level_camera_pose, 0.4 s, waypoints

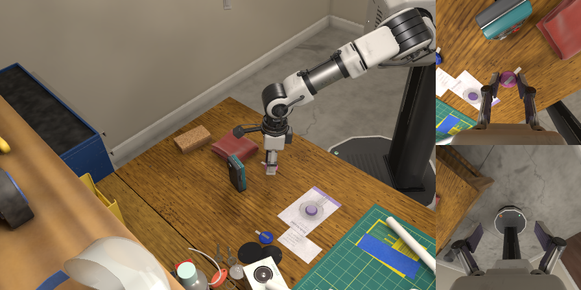R -31 628 1381, 0 100 0, 4 0 100, 96. L 58 840 798, -10 100 -1, 4 1 100, 36. Camera 915, -7 68 73, 99 11 0
R492657595500600500504500600096 L514710449490600499504501600036

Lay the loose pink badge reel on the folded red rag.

L498710475490600500504500600000
